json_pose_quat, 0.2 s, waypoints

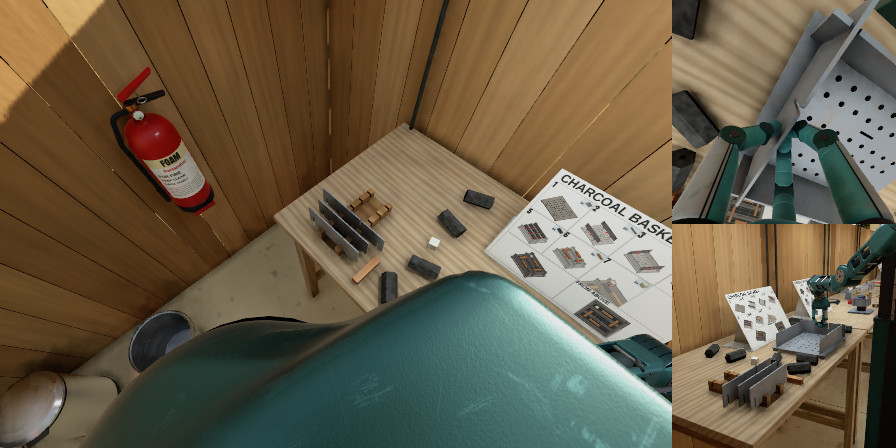R -292 -436 77, 0 4 -100, 100 1 0, 0, tips 0 -11 152, 5 3 153, -5 3 151. Base. Camera 79 -47 806, 38 -35 -86, -67 -74 0
{"arm": {"position": [-0.292, -0.436, 0.077], "rotation": [0.016, -0.703, -0.710, -0.014], "gripper": 0.000, "thumb": [0.000, -0.011, 0.152], "index": [0.005, 0.003, 0.153], "middle": [-0.005, 0.003, 0.151]}, "base": [0.000, 0.000, 0.000]}

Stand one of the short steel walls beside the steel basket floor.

{"arm": {"position": [-0.292, -0.436, 0.078], "rotation": [0.011, -0.707, -0.707, -0.014], "gripper": 0.024, "thumb": [0.000, 0.011, 0.138], "index": [-0.024, -0.013, 0.128], "middle": [0.020, -0.012, 0.128]}}
